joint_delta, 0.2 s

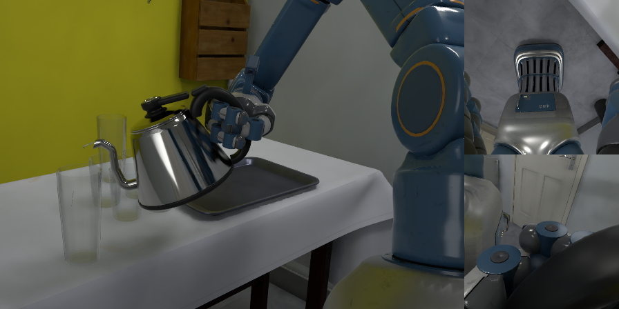R joints 75 31 17 106 30 98 -69, 265 -347 224, 13 99 -7, 99 -12 12, 0, tips 0 8 94, 17 -7 102, -18 -8 103. L joints -38 46 -13 56 -8 88 119, 515 -47 361, 0 0 -100, 0 -100 0, 115, tips 0 72 116, 15 -71 117, -15 -71 117. Torso joints 130. Camera 276 328 387, -2 -96 -28, -100 0 5

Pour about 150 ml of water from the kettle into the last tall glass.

R497481501503504502509500t500508488i495491490m507491488 L500498500504500498500500
